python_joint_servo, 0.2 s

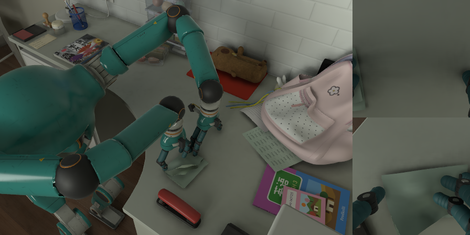R joints 142 15 -86 76 107 -82 9, 430 184 46, 1 1 -100, 16 99 1, 65, tips 0 -42 146, 12 45 147, -12 36 147. L joints -13 127 41 110 -70 70 121, 463 340 17, 0 3 -100, 16 99 3, 126, tips 0 75 145, 12 -75 146, -12 -75 146. Torso joints 268. Camera 754 -259 829, -40 56 -73, 82 57 -1
right.servo_j([2.487, 0.256, -1.508, 1.329, 1.871, -1.433, 0.164])
right.gripper.move(0.065)
right.move_thumb(0.000, -0.042, 0.146)
right.move_index(0.012, 0.045, 0.147)
right.move_middle(-0.012, 0.036, 0.147)
left.servo_j([-0.225, 2.211, 0.712, 1.928, -1.219, 1.230, 2.111])
left.gripper.move(0.126)
left.move_thumb(0.000, 0.075, 0.145)
left.move_index(0.012, -0.075, 0.146)
left.move_middle(-0.012, -0.075, 0.146)
torso.move(0.268)

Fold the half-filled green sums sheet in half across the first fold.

right.servo_j([2.515, 0.315, -1.483, 1.362, 1.885, -1.474, 0.175])
right.gripper.move(0.057)
right.move_thumb(0.000, -0.038, 0.145)
right.move_index(0.012, 0.037, 0.147)
left.servo_j([-0.232, 2.226, 0.706, 1.935, -1.237, 1.222, 2.127])
left.move_thumb(0.000, 0.075, 0.146)
left.move_index(0.012, -0.073, 0.147)
